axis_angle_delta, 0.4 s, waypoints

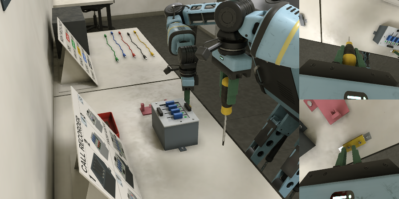R 359 -174 33, 0 0 -100, -28 -96 0, 18. L 435 313 312, -1 0 -100, 1 -100 0, 29. Base. Camera 794 965 702, -20 -85 -48, -97 25 -4

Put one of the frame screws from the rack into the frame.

right position: -0.1 0.0 -0.4; rotation: 0.00 0.00 -1.00 27.1; gripper: 1.8
left position: 0.0 0.0 0.0; gripper: 0.0
base: 0.0 0.0 0.0
